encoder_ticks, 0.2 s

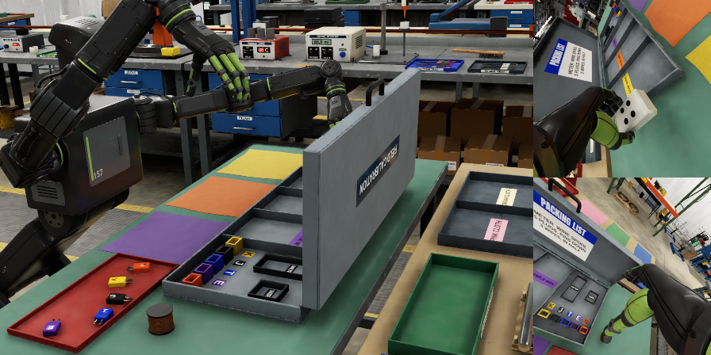R joints 124 24 -68 55 -104 105 -152, 556 -197 413, 0 0 -100, 100 0 0, 96, tips 15 -12 123, 21 106 124, 4 106 125, -13 107 122, -28 104 102. L joints 90 59 -68 38 113 -90 -104, 558 518 103, 36 7 -93, -19 98 0, 50, tips 16 -17 124, 21 -82 125, 4 -82 125, -13 -78 121, -28 -78 109. Torso joints 289. Base. Camera 1185 -1250 679, -42 84 -34, 90 44 -5
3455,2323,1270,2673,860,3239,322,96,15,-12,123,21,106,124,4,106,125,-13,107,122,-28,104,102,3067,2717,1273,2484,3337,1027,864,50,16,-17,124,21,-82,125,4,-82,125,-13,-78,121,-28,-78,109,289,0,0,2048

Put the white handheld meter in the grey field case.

3455,2323,1270,2673,860,3239,322,96,15,-12,123,21,106,124,4,106,125,-13,107,122,-28,104,102,3066,2730,1282,2574,3334,1044,936,35,17,-46,116,21,-65,123,4,-72,123,-12,-75,121,-28,-78,109,289,0,0,2048
